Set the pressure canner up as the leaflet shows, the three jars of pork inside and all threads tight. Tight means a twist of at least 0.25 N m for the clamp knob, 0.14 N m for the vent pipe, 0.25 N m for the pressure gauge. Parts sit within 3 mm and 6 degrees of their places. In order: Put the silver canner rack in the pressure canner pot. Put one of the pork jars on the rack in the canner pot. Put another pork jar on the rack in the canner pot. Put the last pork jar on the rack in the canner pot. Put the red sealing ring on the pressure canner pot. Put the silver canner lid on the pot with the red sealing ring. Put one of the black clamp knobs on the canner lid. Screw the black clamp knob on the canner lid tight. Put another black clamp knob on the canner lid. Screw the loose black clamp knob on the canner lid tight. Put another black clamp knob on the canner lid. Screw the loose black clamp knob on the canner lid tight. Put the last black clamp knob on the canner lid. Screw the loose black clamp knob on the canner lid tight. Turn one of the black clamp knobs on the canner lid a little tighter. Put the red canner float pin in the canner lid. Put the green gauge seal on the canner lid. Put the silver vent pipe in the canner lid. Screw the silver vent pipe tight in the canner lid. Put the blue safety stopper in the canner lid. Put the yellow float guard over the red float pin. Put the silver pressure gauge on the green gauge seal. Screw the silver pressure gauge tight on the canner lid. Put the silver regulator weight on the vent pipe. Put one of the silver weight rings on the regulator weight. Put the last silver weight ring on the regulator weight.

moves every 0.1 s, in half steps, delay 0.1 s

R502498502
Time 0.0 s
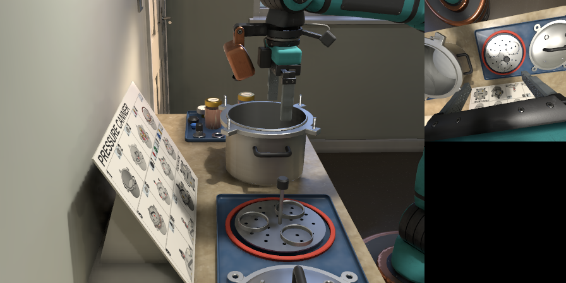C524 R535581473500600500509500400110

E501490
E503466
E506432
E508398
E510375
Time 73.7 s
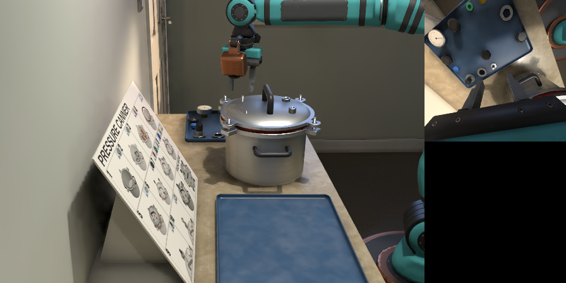C524 R522612590500600499594500465050

R487632558503520501500
R492614533503514501500
R496588517
R500552504
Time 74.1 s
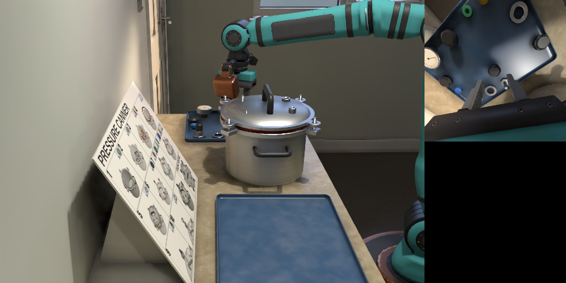C524 R520630597500600500590500457050

R502526499
hold
R501502497500500500500
hold
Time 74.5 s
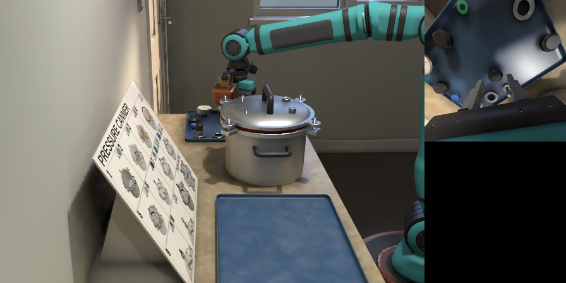C524 R520634597500600500590500457050

hold
hold
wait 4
R504514498
R504532500
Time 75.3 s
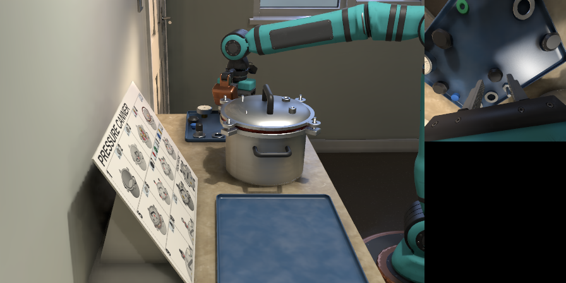C524 R520634597500600500590500457050

R506544499
R505544502
R504532500
hold
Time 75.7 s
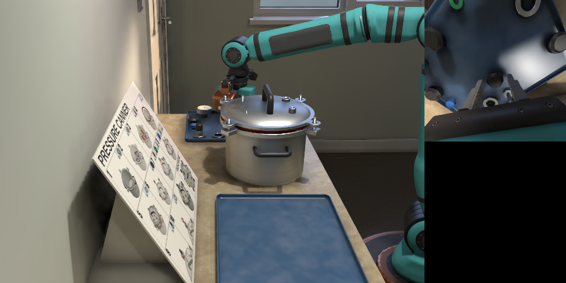C524 R521641597500600500590500457050

hold
hold
hold
R502498499500500500460
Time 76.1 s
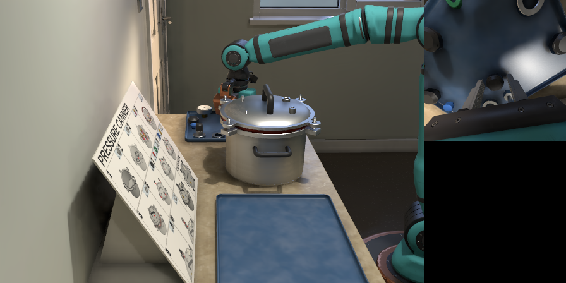C524 R521642597500600500590500457050

R502498499500500500460
R502496499500500500463
hold
R501486497
R503466496
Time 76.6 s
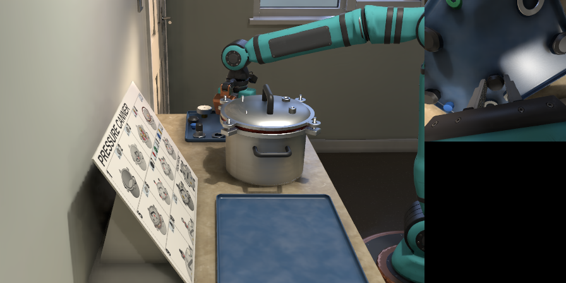C524 R521642598500600500590500457037

R500442496
R500418496
R499410498
R501416497
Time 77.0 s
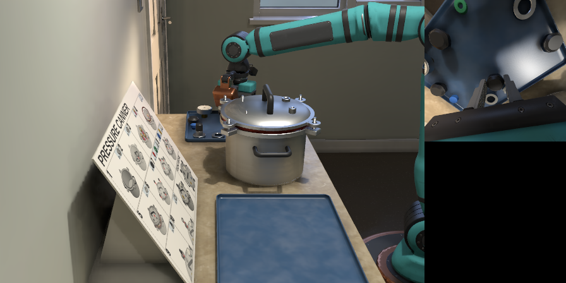C524 R520632597500600500590500457037

R502434499
hold
hold
hold
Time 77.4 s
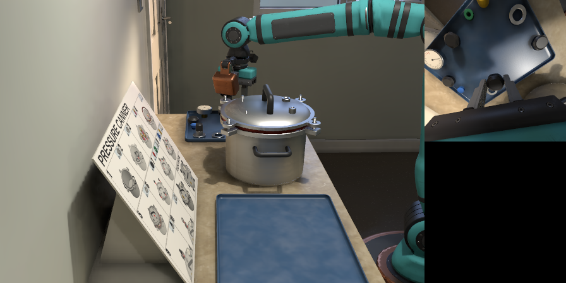C524 R520624597500600500590500457037

hold
R501496497
hold
R500488491500498500500
R498472477500492500500
R493446457500486500500
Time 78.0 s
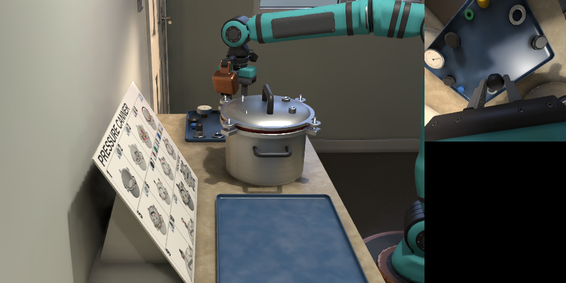C524 R520624597500600500590500457037

R486422438500478500500
R481404423500472500500
R478396416500466500500
R478392410500466500500
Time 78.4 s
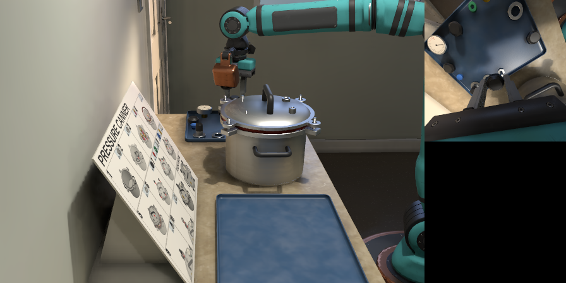C524 R518613588500600500595500467037

R479388408500464500500
R479388406500464500500
R479390404498464500500
R479400404498466500500
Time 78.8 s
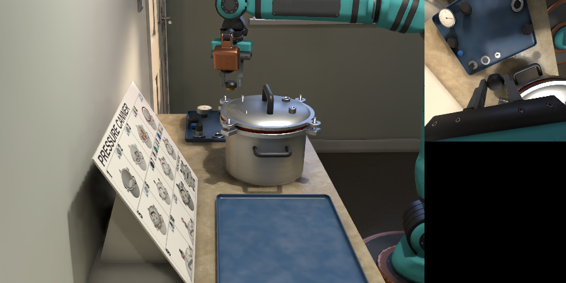C524 R514597575500600501599500485037

R480412406498468500500
R483442413500472500500
R487480426500476500500
R490514446500480500500
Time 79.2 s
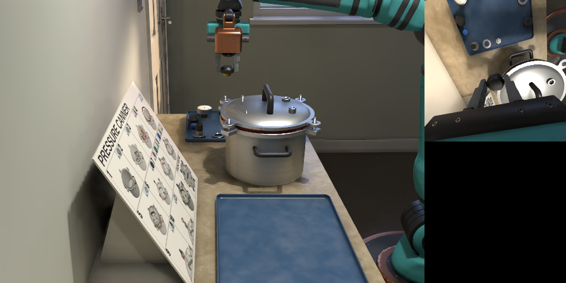C524 R511585561500600500600500502037

R495536466500486500500
R499536484
R502526494
R502512498498498500500
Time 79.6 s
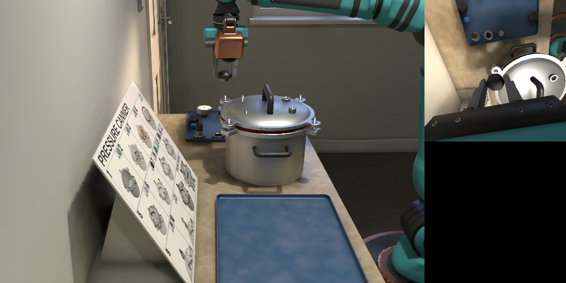C524 R510589556500600500600500509037

hold
hold
hold
hold
